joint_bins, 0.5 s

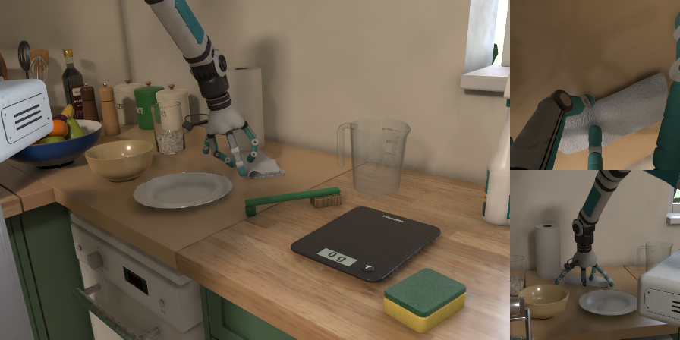R joints 28 63 74 -14 32 45, 649 -346 23, 11 -20 -97, 46 -86 22, 93, tips 0 -14 147, 112 -36 129, 67 93 131, -20 28 146, -111 -36 130. Torso joints 863. Camera -507 -408 390, 95 1 -32, -1 -100 -5

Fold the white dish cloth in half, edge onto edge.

128 133 125 127 126 129 151 128 126 129 128 128 128 128 128 128 128 128 128 128 128 128 128
